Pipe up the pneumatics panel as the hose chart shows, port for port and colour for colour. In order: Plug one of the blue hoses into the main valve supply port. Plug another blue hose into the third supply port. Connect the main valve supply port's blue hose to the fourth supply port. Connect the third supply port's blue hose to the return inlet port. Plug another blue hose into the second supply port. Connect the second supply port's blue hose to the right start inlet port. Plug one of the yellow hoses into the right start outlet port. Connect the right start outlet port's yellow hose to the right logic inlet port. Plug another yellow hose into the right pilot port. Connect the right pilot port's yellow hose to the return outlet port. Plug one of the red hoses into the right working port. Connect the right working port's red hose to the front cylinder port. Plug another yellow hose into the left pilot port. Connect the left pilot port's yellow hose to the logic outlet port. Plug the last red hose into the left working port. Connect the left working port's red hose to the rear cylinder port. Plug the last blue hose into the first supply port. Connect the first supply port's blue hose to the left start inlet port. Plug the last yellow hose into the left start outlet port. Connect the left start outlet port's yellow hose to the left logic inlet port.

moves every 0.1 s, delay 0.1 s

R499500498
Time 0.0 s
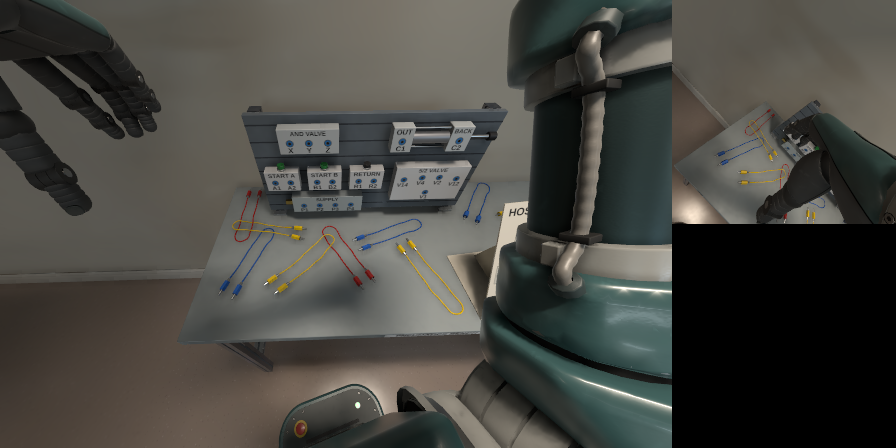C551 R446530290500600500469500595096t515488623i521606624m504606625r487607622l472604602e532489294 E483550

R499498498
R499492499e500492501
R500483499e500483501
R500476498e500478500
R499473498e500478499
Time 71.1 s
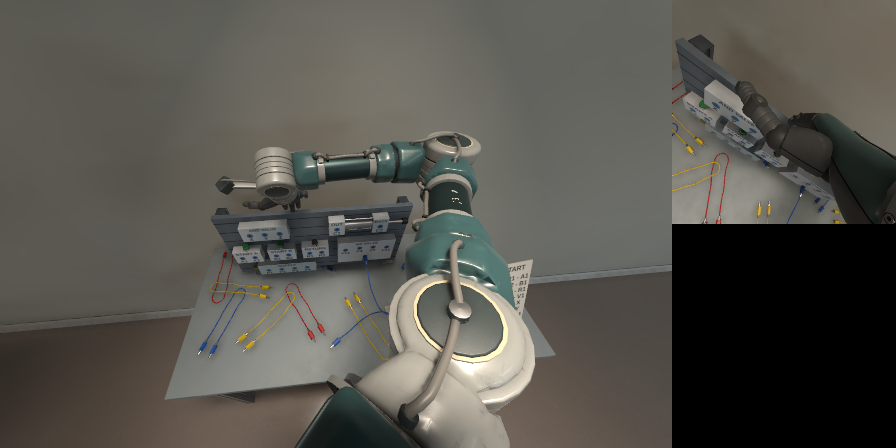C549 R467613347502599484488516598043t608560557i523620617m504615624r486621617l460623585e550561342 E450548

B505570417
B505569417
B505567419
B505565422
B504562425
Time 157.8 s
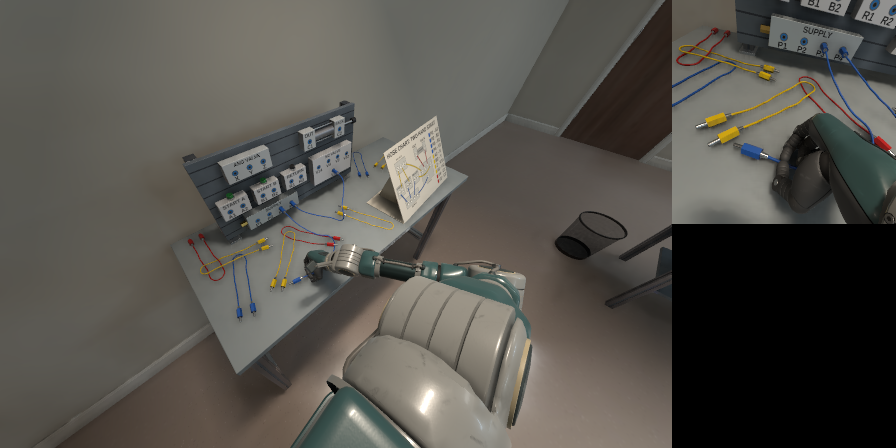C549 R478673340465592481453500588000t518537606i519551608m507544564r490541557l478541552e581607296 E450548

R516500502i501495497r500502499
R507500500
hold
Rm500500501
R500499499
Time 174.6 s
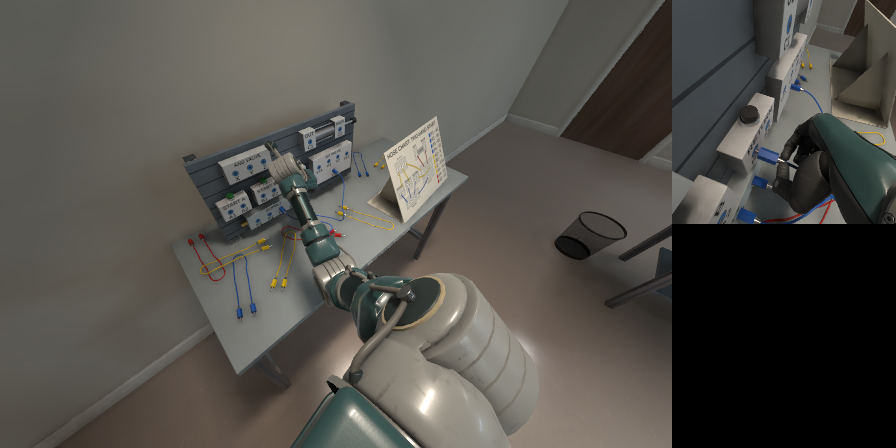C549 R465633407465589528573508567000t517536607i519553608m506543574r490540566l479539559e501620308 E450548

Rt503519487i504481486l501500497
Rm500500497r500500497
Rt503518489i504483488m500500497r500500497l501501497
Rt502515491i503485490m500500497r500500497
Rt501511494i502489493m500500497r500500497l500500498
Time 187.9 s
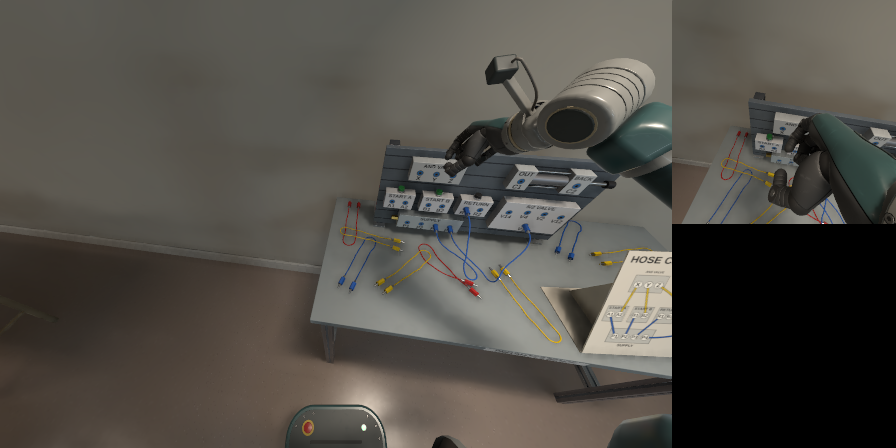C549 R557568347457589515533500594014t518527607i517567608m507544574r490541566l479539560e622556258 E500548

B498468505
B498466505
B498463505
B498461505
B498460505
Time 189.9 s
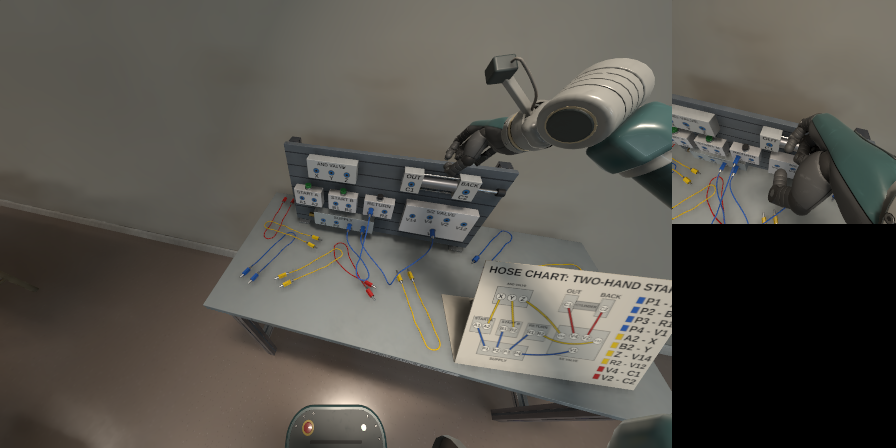C549 R556568347457589515533500594014t518527607i517567608m507544574r490541566l479539560e623556258 E500548

B497444508
B497445508
B497446508
B497446508
B497446507
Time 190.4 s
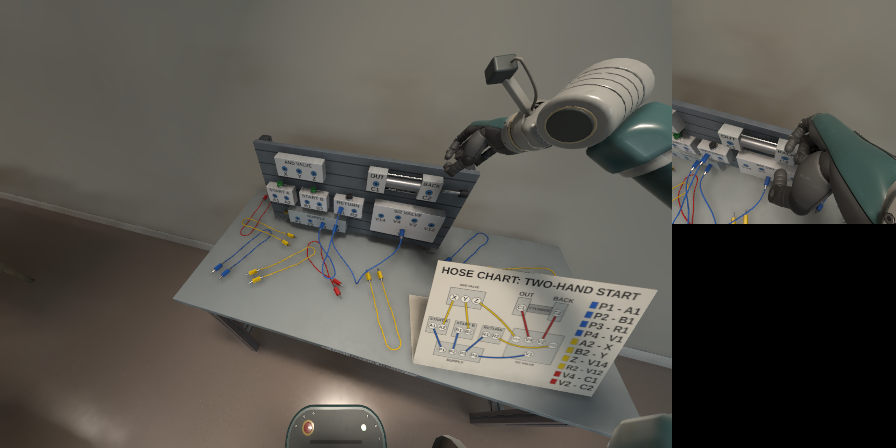C549 R556568347457589515533500594014t518527607i517567608m507544574r490541566l479539560e623556258 E500548

B497447507
B497448507
B497449508
B497450508
B498451507
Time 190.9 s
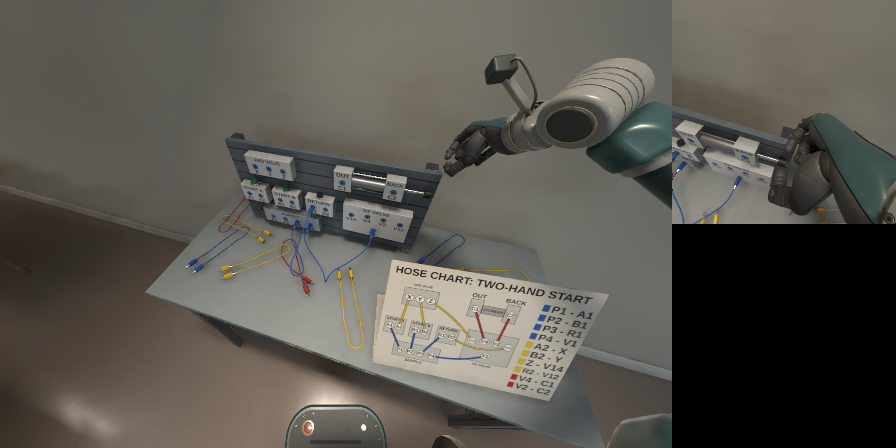C549 R556568347457589515533500594014t518527607i517567608m507544574r490541566l479539560e623556258 E500548

B498452506
B497454506
B497456507
B498457506
B498459506
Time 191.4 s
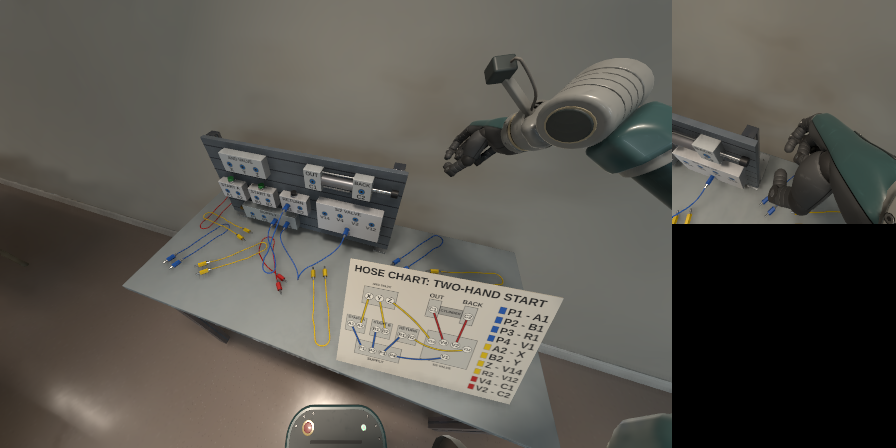C549 R556568347457589515533500594014t518527607i517567608m507544574r490541566l479539560e622556258 E500548

B498461506
B498463506
B498464505
B498467504
B498469504
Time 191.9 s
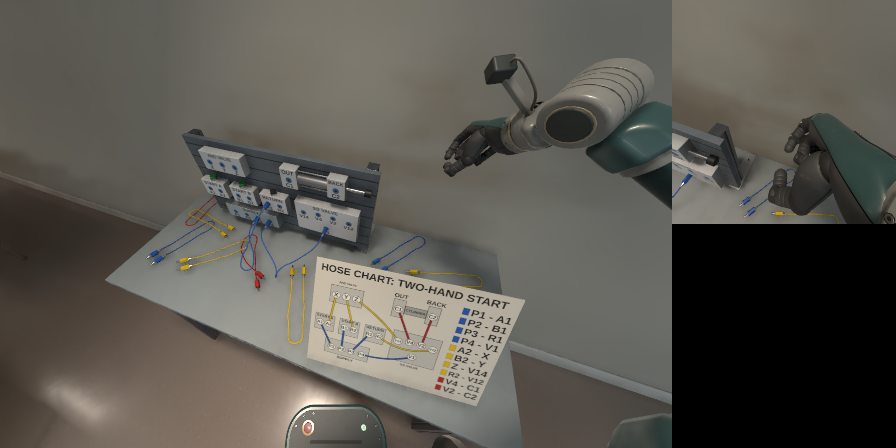C549 R556568347457589515533500594014t518527607i517567608m507544574r490541566l479539560e622556258 E500548

B498472504
B498474504
B499477503
B499479503
B499481503
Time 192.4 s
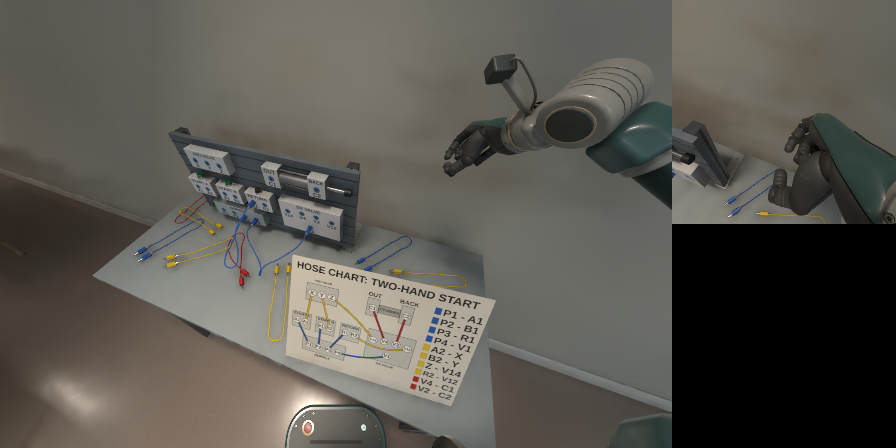C549 R556568347457589515533500594014t518527607i517567608m507544574r490541566l479539560e621556258 E500548

B499484503
B499487502
B499489501
B500492501
B500495501
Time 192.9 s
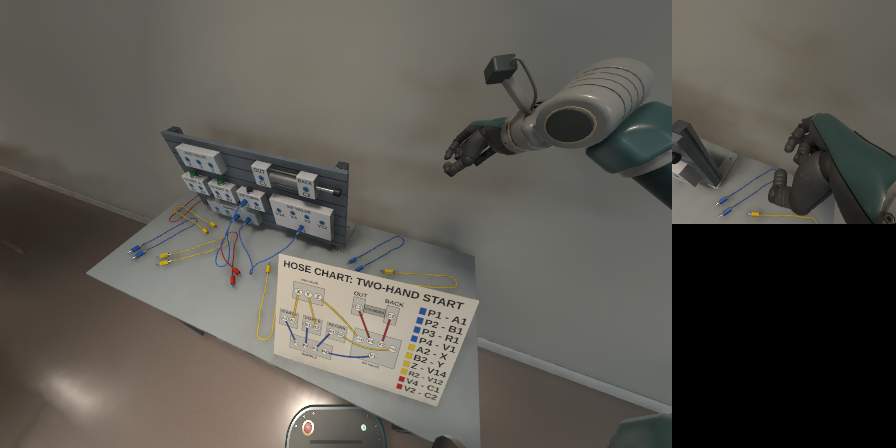C549 R556568347457589515533500594014t518527607i517567608m507544574r490541566l479539560e621556258 E500548

hold
hold
hold
hold
hold
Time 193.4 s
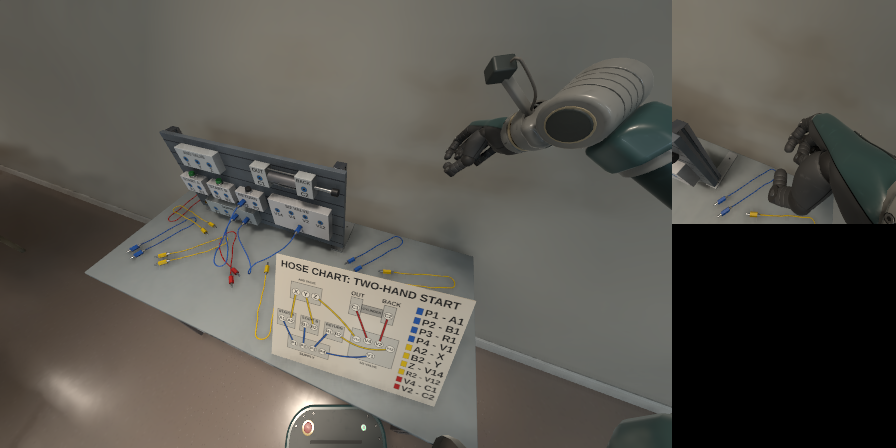C549 R556568347457589515533500594014t518527607i517567608m507544574r490541566l479539560e620556258 E500548

R499501499
R499506499e501507499
R498514499e500515499
R499521499e501521498
R499525499e501523497
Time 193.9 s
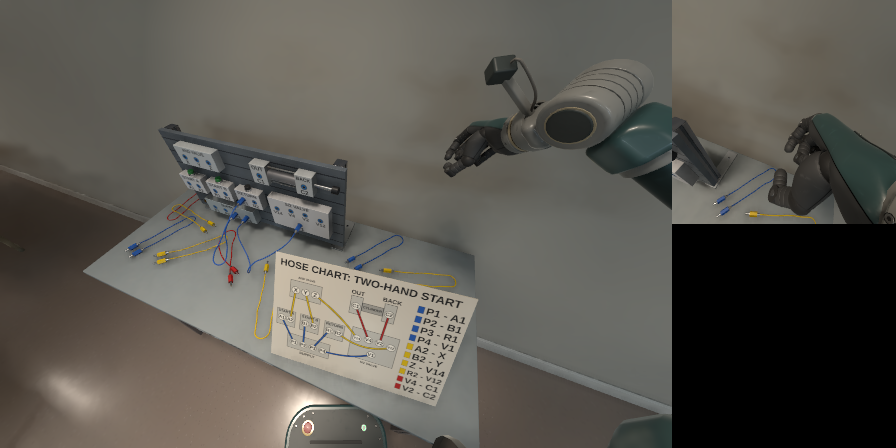C549 R556568347457589515533500594014t518527607i517567608m507544574r490541566l479539560e621556258 E500548

R499526498e501524497
R498524498e501524498
R498518499e500523500
R498510499e500517501
hold
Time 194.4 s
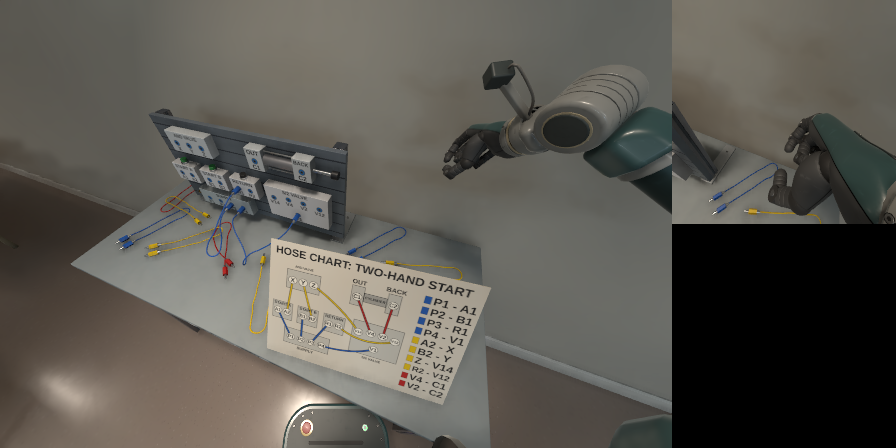C549 R556569347457589515533500594014t518527607i517567608m507544574r490541566l479539560e621556257 E500548

hold
hold
hold
hold
R496504500500493500500
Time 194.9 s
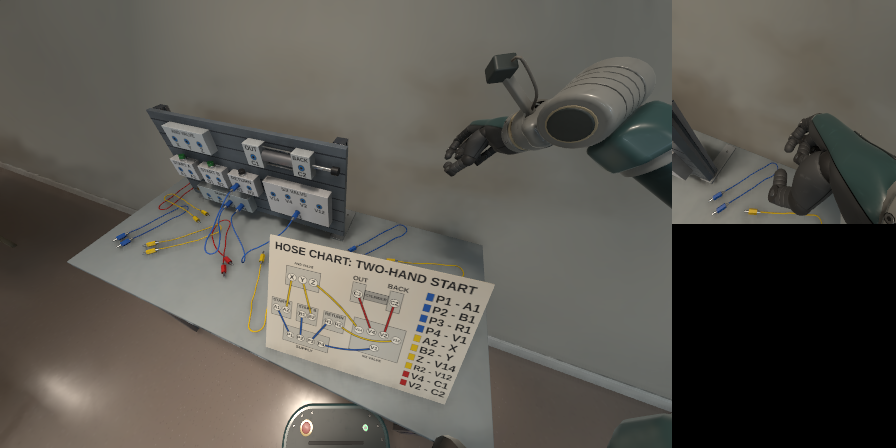C549 R556568347457589515533500594014t518527607i517567608m507544574r490541566l479539560e620556258 E500548

R492510501500486499500
R486525503500483499500
R480541504500482499500
R477553505500482500500
R476556505500481500500
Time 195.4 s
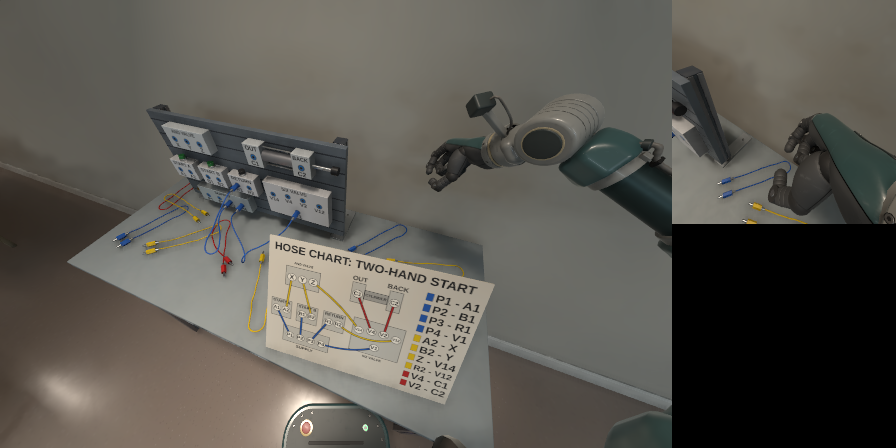C549 R549584348455589502504500600014t518527607i517567608m507544574r490541566l479539560e620561259 E500548

R475558505500481500500
R475558505501481500500e491518515
R475559504501481500500
R476558505501481499500
R476558505500482499500
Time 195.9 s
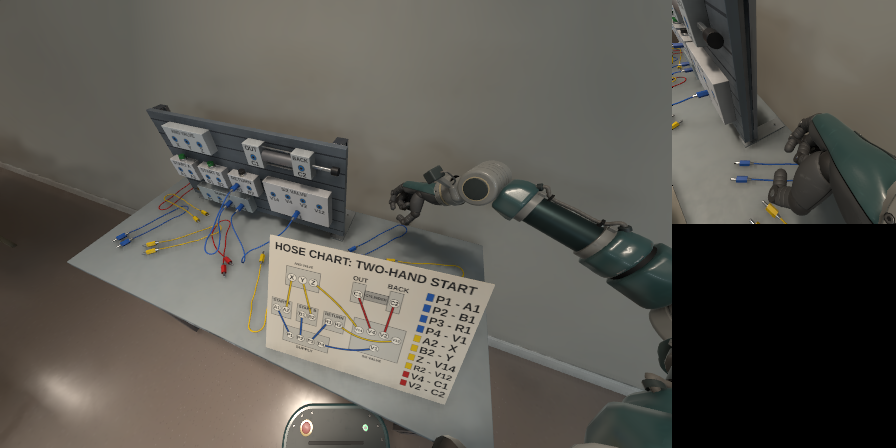C549 R537613350457590487472501596014t518527607i517567608m507544574r490541566l479539560e616569266 E500548

R476555505501482500500
R479551503501484500500
R483545502501486499500
R488537501501488499500e482518514
R492529501501490499500
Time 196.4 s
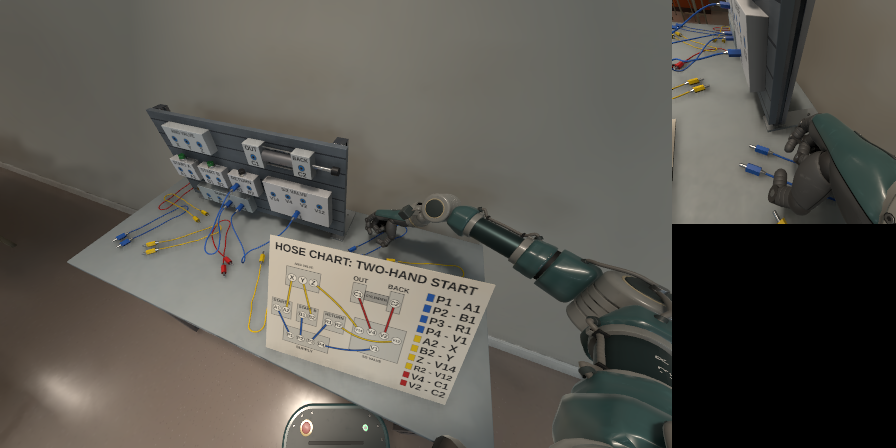C549 R527640352464590475445501583014t518527607i517567608m507544574r490541566l479539560e605584276 E500548

R496517500
hold
R500499499500500500500
hold
hold
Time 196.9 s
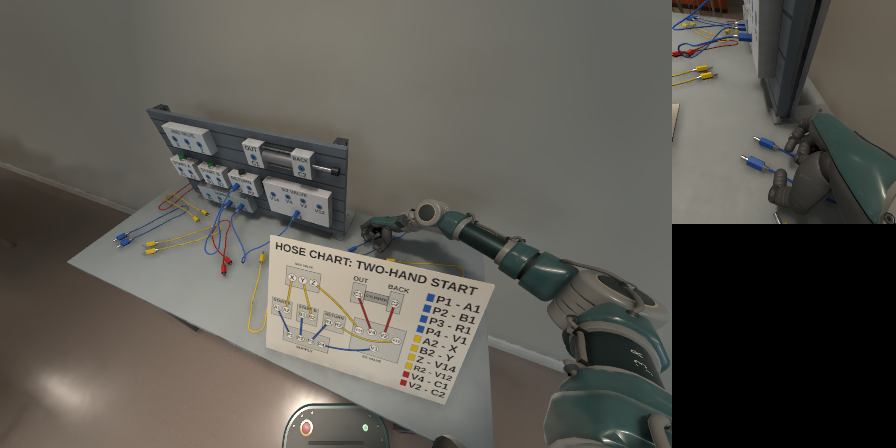C549 R526646352466590473439501580014t518527607i517567608m507544574r490541566l479539560e601587279 E500548

hold
hold
hold
R499500500
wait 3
R492505493
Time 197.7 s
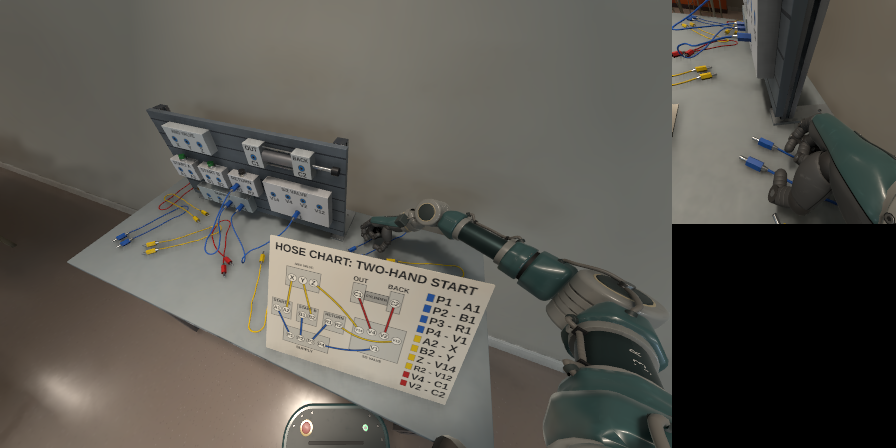C549 R526646352466590473439501580014t518527607i517567608m507544574r490541566l479539560e601588279 E500548

R484512487501499500500
R480515484
R482514486500499500500
R489513490
R497512495
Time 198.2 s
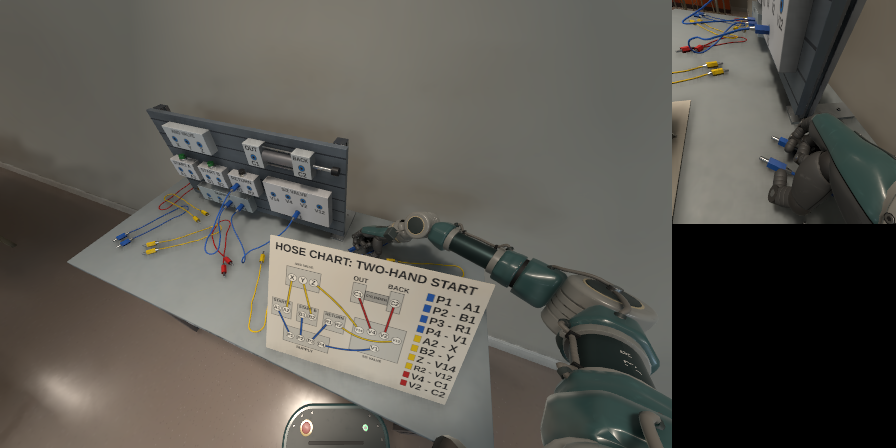C549 R519653346466590473438501579014t518527607i517567608m507544574r490541566l479539560e600591278 E500548

R503508495
R505505493
R506505491
R505506493
R501506497
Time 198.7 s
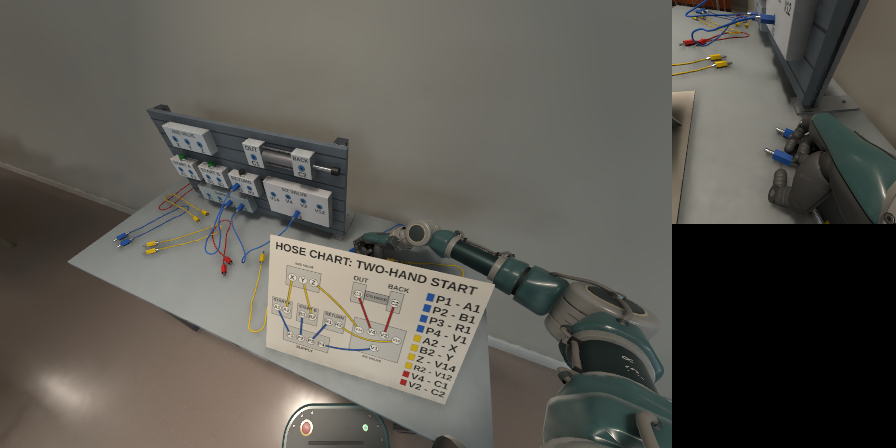C549 R521657343466590473438500579013t518527607i517567608m507544574r490541566l479539560e602592275 E500548

R498505501
R497503501
Ri500501500
Rt499500500
Ri500501501
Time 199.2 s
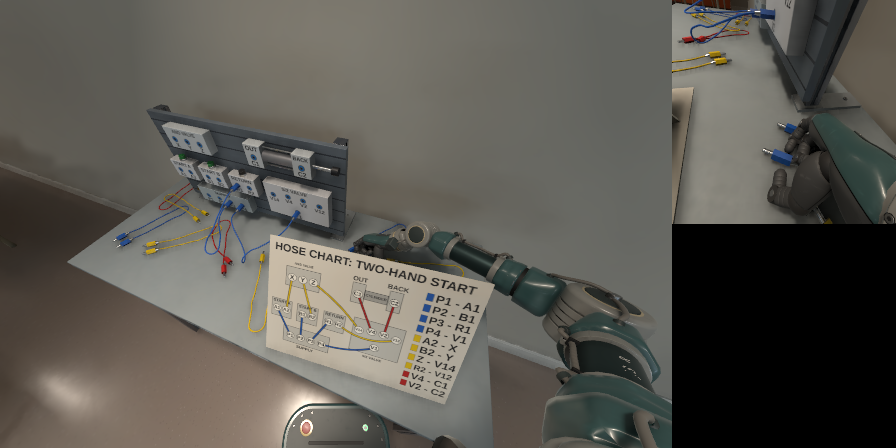C549 R521658344466590473438500579014t518527606i517567607m507544574r490541566l479539560e601593276 E500548

hold
Rt498500500
hold
Rt499505500i500496500
hold
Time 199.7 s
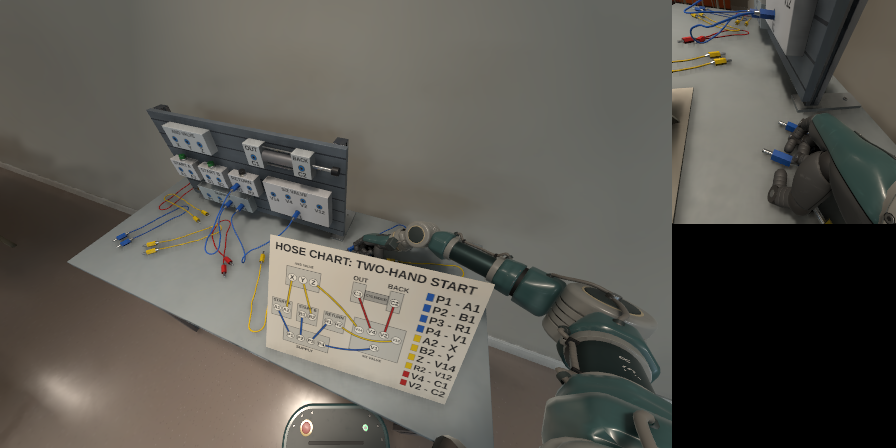C549 R521657344466590473438500579013t518527606i518566608m507544574r490541566l479539560e601593276 E500548

Ri500495500
Ri501495500
Rt500502500
Ri501495500
Rt499500500i499500500
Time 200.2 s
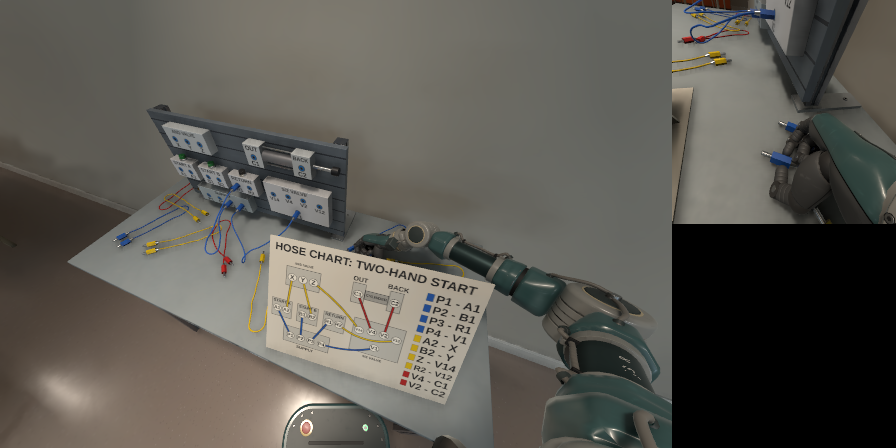C549 R521658344466590473438500579005t518531606i519560608m507544574r490541566l479539560e601593276 E500548

Rt500503499i500497499m500500499r500500499l500500499
Rt500507497i501494496m500500497r500500497l500500497
Rt501510496i502491495
Rt501508496m500500497r500500497l501500497
Rt501509496i502490496m500500497r500500497l501501498
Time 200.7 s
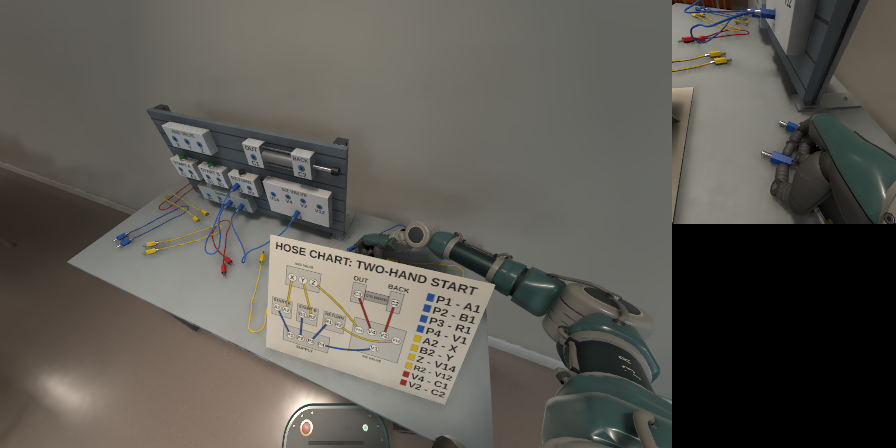C549 R521658344466590473438500579003t518533605i519558606m507544571r490540563l479539557e601593276 E500548

Rm500500497l501501498
Rm500500497r500500497l500500498
Rt500509496m500500497l500500498
R499495499m500500497r500501497l500500498
R499484499
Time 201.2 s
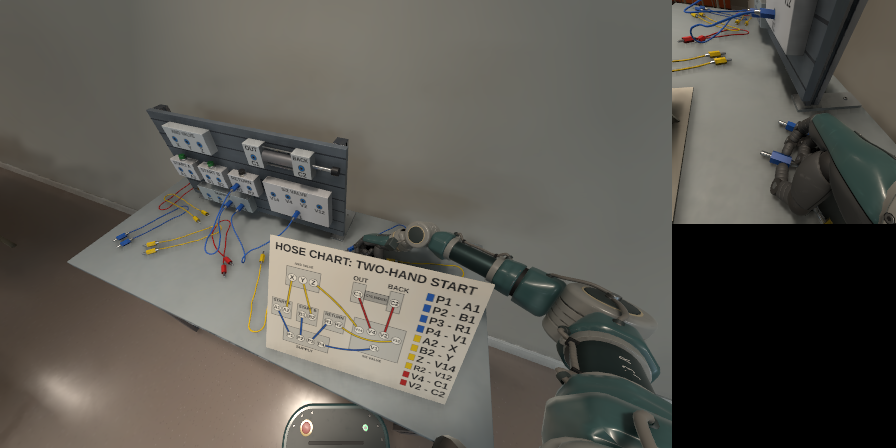C549 R521658344466590473438500579002t518534606i520558607m507544567r490540560l479540554e601593276 E500548

R499468500t500507496i500492496m500500497r500501498l500501498e508484501
R500455500t501504497i500495498r500501498e510478502
R500445500t501504498i500496499m500501498
R499439500500501500500r499501499l500501499
R499435501500503500500t501505497i501494497r499501499
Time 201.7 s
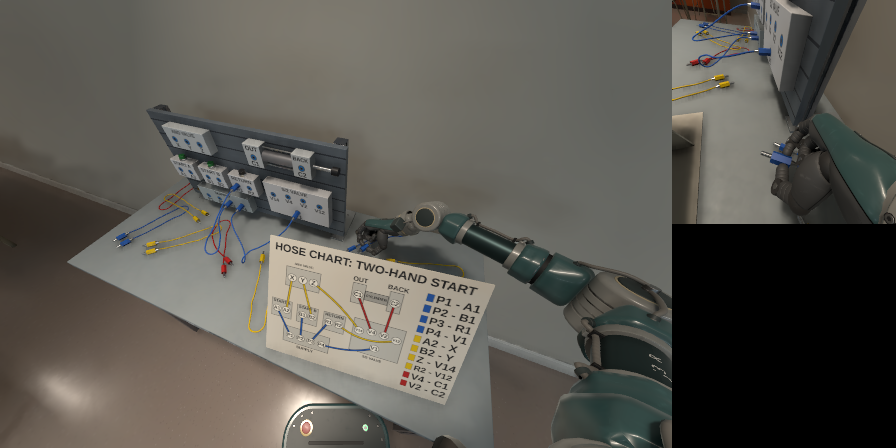C549 R521634344466590474439500579003t518534606i519559608m507545563r490542557l478541551e606582276 E500548

R500434501499507501500t501506496i501493496
R499434501499512501500t501507496i501492496e509473499
R499435501498516502500t501508495i502491496e509472498
R498436501498519503500t501509495i502490496
R498436501499521503500
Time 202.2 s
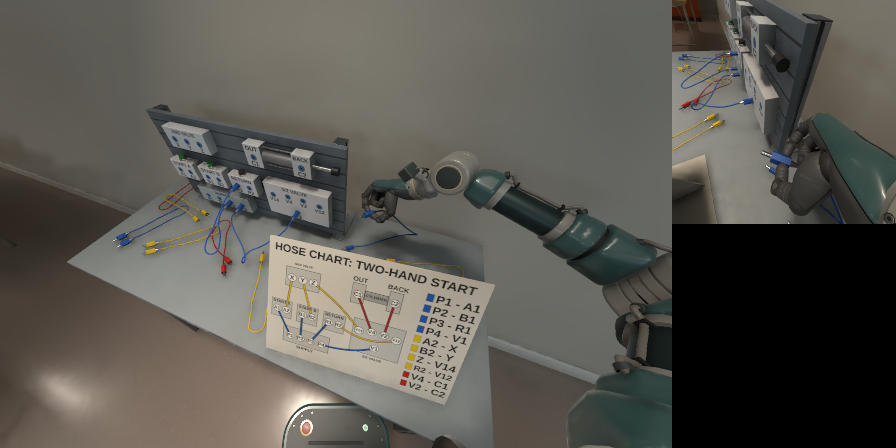C549 R521602346459589480456500590003t518534606i519558607m507545563r490543556l478542551e610571276 E500548

R496436501499523503500i501491495
R493436501499526504500
R489438501499529505500
R486441501500532505500
R485446501500532505500e482470522
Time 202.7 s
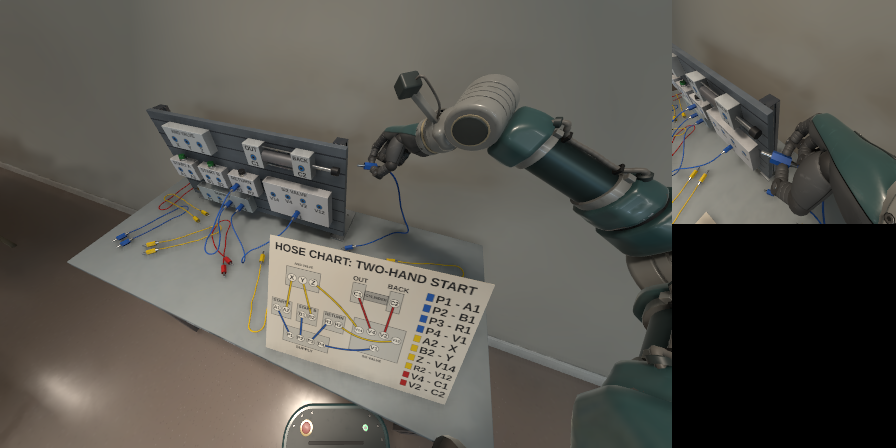C549 R517566348447585505508499600003t518534606i519557607m507545563r490543556l478542551e607556281 E500548

R484452500501530505500
R486459500501526504500
R487466500502522504500
R491476500501516503500
R495489499
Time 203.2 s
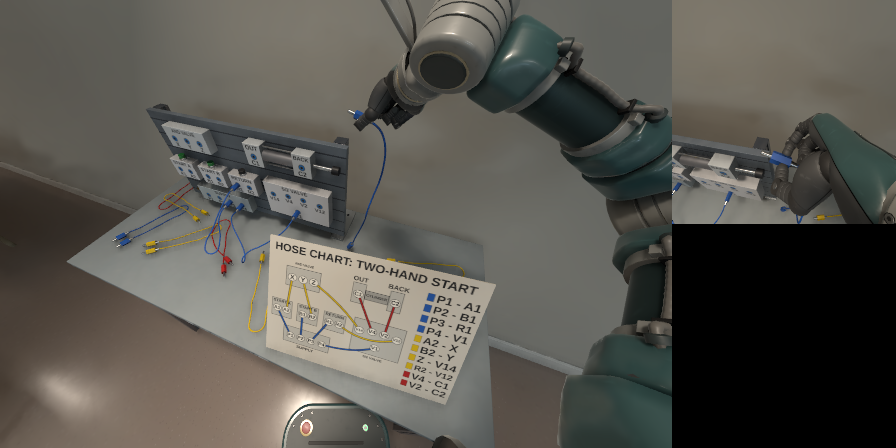C549 R511545350448580530550500587003t518534606i519557607m507545563r490543556l478542551e596542292 E500548

Rt501506496i501495498
Rt500503498i500497500
Ri500497499
hold
hold
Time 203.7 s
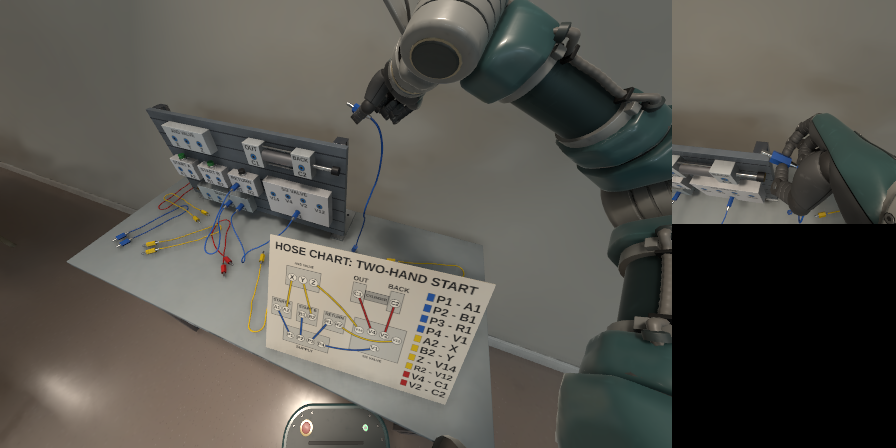C549 R511545350449580531551500586003t518534606i518559608m507545563r490543556l478542551e595541292 E500548

R498500498
hold
R498500499
hold
hold
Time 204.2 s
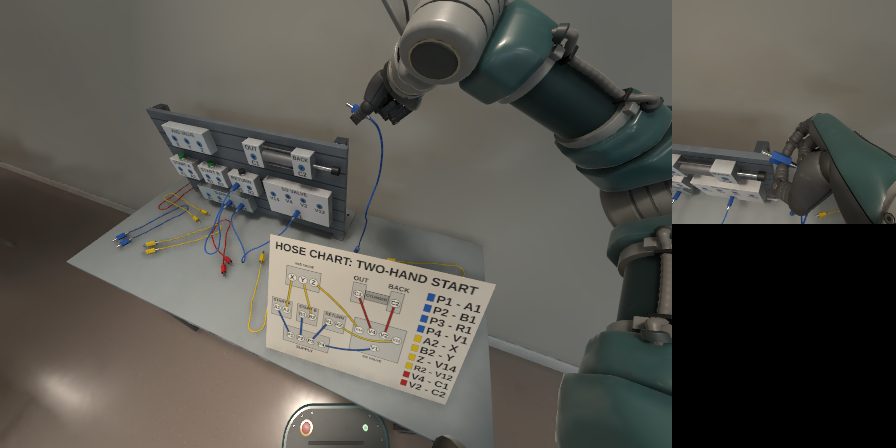C549 R511545350449580531551500586003t518534606i518559608m507545563r490543556l478542551e595542292 E500548

hold
E488500
E461500
E428500
E401500
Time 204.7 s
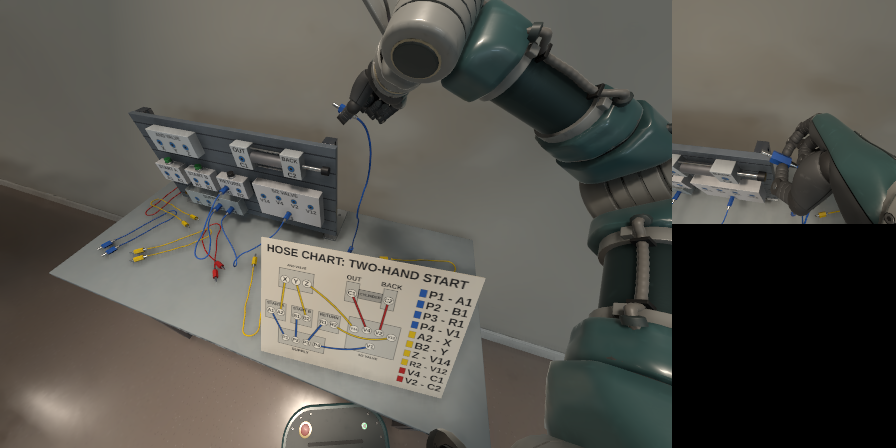C549 R495545350445580524540500592003t518534606i518559608m507545563r490543556l478542551e586542304 E493548

E393500
E406500
E437500
hold
hold
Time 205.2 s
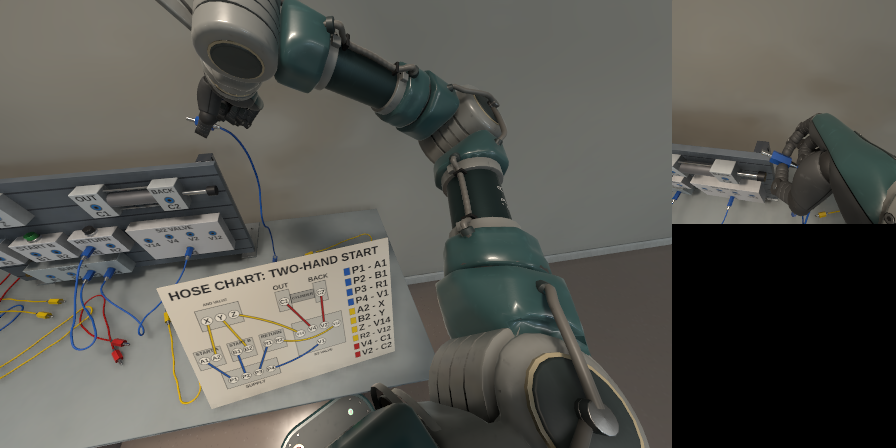C549 R443545336440580498497500600003t518534606i518559608m507545563r490543556l478542551e545542332 E468548

hold
hold
hold
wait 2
R500495498e502495500
R500488498e502487500
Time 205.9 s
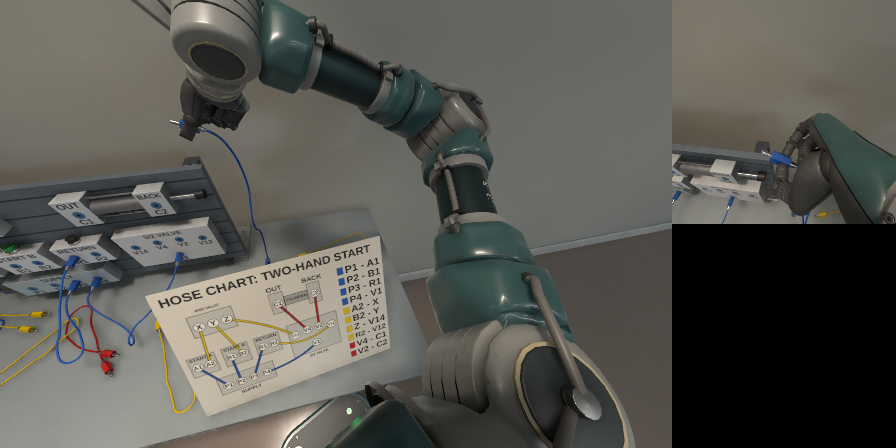C549 R441545335440580498496500600003t518534606i518559608m507545563r490543556l478542551e543542333 E467548

R500480498e502480500
R500475498e501477500
R500472498e500475500
R499472498e500475500
R499476498e501477500
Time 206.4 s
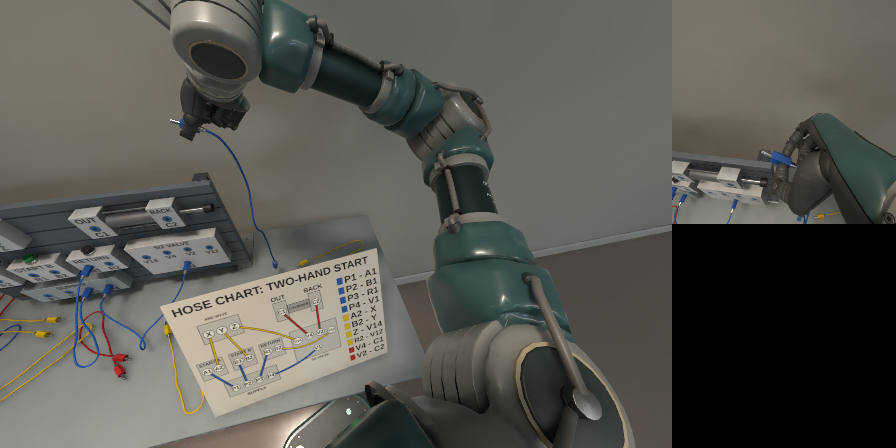C549 R441544335440580498496500600003t518534606i518559608m507545563r490543556l478542551e543541333 E467548

R500483498e502482500
R500492499
hold
hold
hold
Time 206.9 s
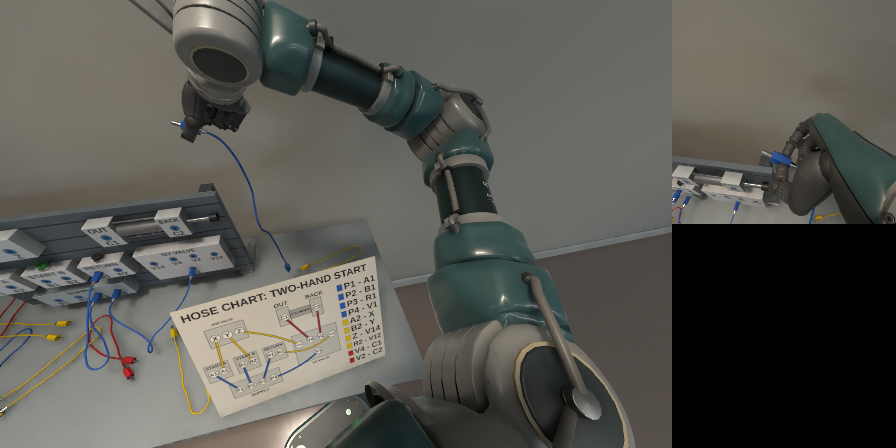C549 R441545335440580498496500600003t518534606i518559608m507545563r490543556l478542551e544542333 E467548

hold
hold
B500502500
Ri501495497 B498508498
B497516496
